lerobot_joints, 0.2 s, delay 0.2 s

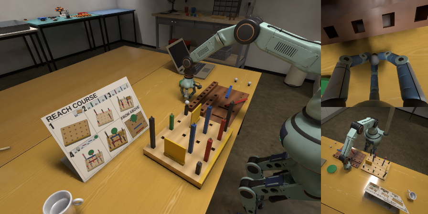R joints 6 58 66 1 47 -54, 605 -66 745, 0 0 -100, 67 74 0, 19, tips 0 -18 146, 15 9 145, -15 8 145. Torso joints 248. Base. Camera 182 848 1373, 47 -67 -58, -82 -57 -1
{"j1.pos": 5.8, "j2.pos": 57.8, "j3.pos": 65.8, "j4.pos": 1.2, "j5.pos": 47.1, "j6.pos": -54.2, "grip.pos": 14, "thumb_x.pos": 0.0, "thumb_y.pos": -18.3, "thumb_z.pos": 145.5, "index_x.pos": 15.4, "index_y.pos": 8.6, "index_z.pos": 145.2, "middle_x.pos": -14.8, "middle_y.pos": 8.2, "middle_z.pos": 145.5, "t1.pos": 247.6, "forward.pos": 0.0, "left.pos": 0.0, "turn_left.pos": 0.0}

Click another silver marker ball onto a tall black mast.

{"j1.pos": 4.2, "j2.pos": 53.8, "j3.pos": 68.6, "j4.pos": 0.8, "j5.pos": 48.3, "j6.pos": -51.9, "grip.pos": 2, "thumb_x.pos": 0.0, "thumb_y.pos": -7.0, "thumb_z.pos": 140.6, "index_x.pos": 1.8, "index_y.pos": 1.3, "index_z.pos": 138.5, "middle_x.pos": -1.1, "middle_y.pos": 1.0, "middle_z.pos": 137.9, "t1.pos": 247.6, "forward.pos": 0.0, "left.pos": -0.2, "turn_left.pos": 0.0}
